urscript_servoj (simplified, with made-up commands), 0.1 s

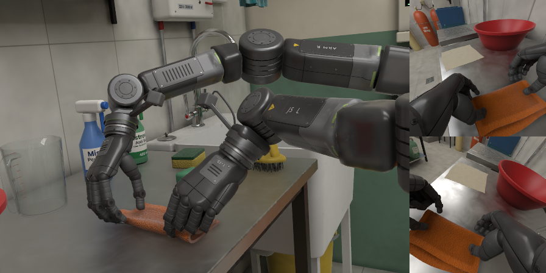R joints -64 145 53 49 147 -61 -34, 655 -281 29, -25 14 -96, 80 58 -12, 34, tips 15 22 124, 21 72 125, 4 72 125, -12 72 122, -28 74 109. L joints 98 -9 -91 74 44 -85 132, 578 -181 25, 27 -42 -87, -81 -58 2, 21, tips 15 -22 124, 15 -72 125, 7 -44 72, -10 -41 65, -21 -39 59. Torso joints 186. Camera 685 442 301, -24 -95 -21, -96 27 -10
right: servoj([-1.1240, 2.5319, 0.9250, 0.8576, 2.5721, -1.0561, -0.5847])
right: rq_move(164)
right: set_thumb([0.015, 0.022, 0.124])
right: set_index([0.021, 0.072, 0.125])
right: set_middle([0.004, 0.072, 0.125])
right: set_ring([-0.012, 0.072, 0.122])
right: set_little([-0.028, 0.074, 0.109])
left: servoj([1.7028, -0.1622, -1.5927, 1.2968, 0.7617, -1.4891, 2.3115])
left: rq_move(199)
left: set_thumb([0.015, -0.022, 0.124])
left: set_index([0.015, -0.072, 0.125])
left: set_middle([0.007, -0.044, 0.072])
left: set_ring([-0.010, -0.041, 0.065])
left: set_little([-0.021, -0.039, 0.059])
set_torso([0.186])

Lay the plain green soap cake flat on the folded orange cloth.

right: servoj([-1.1284, 2.5391, 0.9276, 0.8435, 2.5741, -1.0615, -0.5870])
right: rq_move(162)
right: set_thumb([0.015, 0.022, 0.125])
right: set_index([0.021, 0.072, 0.126])
right: set_middle([0.004, 0.072, 0.126])
right: set_ring([-0.012, 0.072, 0.121])
right: set_little([-0.028, 0.073, 0.110])
left: servoj([1.7026, -0.1611, -1.5920, 1.2931, 0.7617, -1.4859, 2.3076])
left: set_index([0.015, -0.071, 0.125])
left: set_middle([0.007, -0.044, 0.073])
left: set_ring([-0.010, -0.041, 0.066])
